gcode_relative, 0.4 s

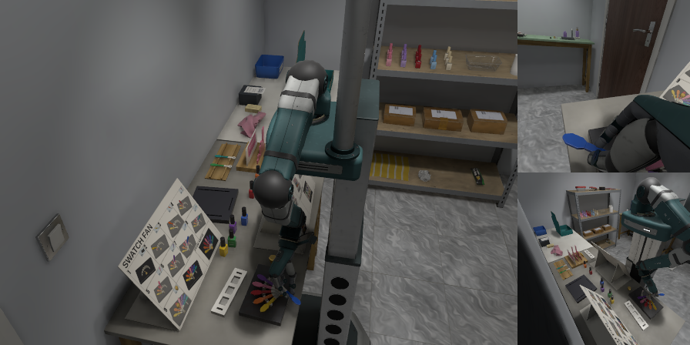R 56 263 72, -40 38 -83, 67 74 2, 0, tips 16 37 124, 16 57 125, 6 45 62. Base. Camera -74 1110 1193, 20 -77 -60, -97 -23 -3

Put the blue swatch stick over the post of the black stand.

G91 G1 X1.2 Y1.5 Z-0.3 A0.0 B-0.5 C-0.1 S0.0
M100 (thumb) 0.4 3.0 -1.3
M100 (index) 0.1 -2.1 -1.4
